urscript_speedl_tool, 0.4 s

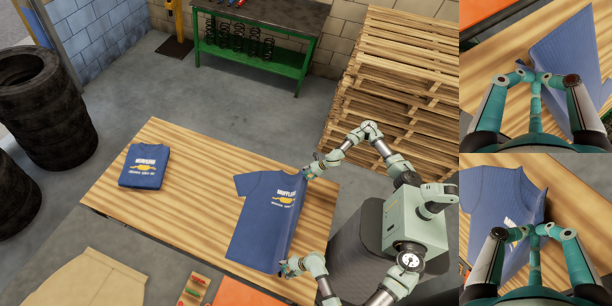R 549 1483 970, -40 91 14, 85 42 -31, 3, tips 0 -10 144, 7 4 143, -8 4 143. L 340 1482 401, -41 90 14, -85 -43 31, 1, tips 0 9 142, 8 -4 141, -6 -3 141. Base. Camera 1604, 3 80 60, 100 -4 0

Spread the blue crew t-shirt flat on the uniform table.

speedl(in_tool([0.001, 0.109, 0.038, 0.08, 0.00, 0.00]), a=5) # right
rq_move(201) # right
set_thumb([0.000, 0.000, 0.000]) # right
set_index([0.000, 0.000, 0.000]) # right
set_middle([0.000, 0.000, 0.000]) # right
speedl(in_tool([0.002, -0.109, 0.038, -0.09, 0.01, 0.00]), a=5) # left
rq_move(211) # left
set_thumb([0.000, 0.000, 0.000]) # left
set_index([0.000, 0.000, 0.000]) # left
set_middle([0.000, 0.000, 0.000]) # left
set_base([0.000, 0.000, 0.000])
